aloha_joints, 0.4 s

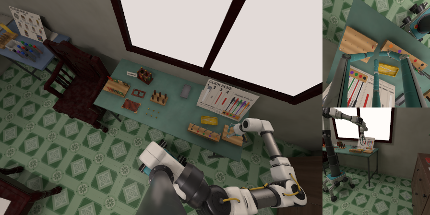R joints 67 51 -87 85 -103 73 108, 521 -263 922, -1 1 -100, -29 96 1, 20, tips 0 -16 200, 14 8 200, -14 8 200. Torso joints 540. Base. Head 39 69. Camera 18 25 2039, 28 23 -93, 63 -78 -1
[1.162, 0.897, -1.527, 1.481, -1.802, 1.280, 1.886, 0.11, 0.000, -0.016, 0.200, 0.014, 0.008, 0.200, -0.014, 0.008, 0.200, 0.540, 0.000, 0.000, 0.000, 0.683, 1.200]

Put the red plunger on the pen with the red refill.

[1.090, 0.865, -1.534, 1.362, -1.822, 1.190, 1.814, 0.11, 0.000, -0.016, 0.199, 0.014, 0.009, 0.200, -0.014, 0.009, 0.199, 0.540, 0.000, 0.000, 0.000, 0.683, 1.200]
